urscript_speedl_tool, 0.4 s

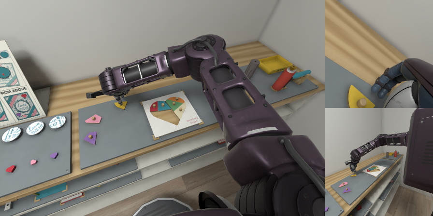R -175 470 414, 0 100 0, -19 0 98, 25, tips 12 21 104, 20 58 105, 5 58 105, -8 34 55, -18 33 49. Base. Head -22 52. Camera 528, 0 79 61, 100 0 0

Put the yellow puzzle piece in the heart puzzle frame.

speedl(in_tool([0.012, 0.004, 0.031, 0.00, 0.00, 0.07]), a=5)
rq_move(177)
set_thumb([0.000, 0.000, 0.000])
set_index([0.000, 0.000, 0.000])
set_middle([0.000, 0.000, 0.000])
set_ring([0.000, 0.000, 0.000])
set_little([0.000, 0.000, 0.000])
set_base([0.000, 0.000, 0.000])
set_head([0.00, 0.00])
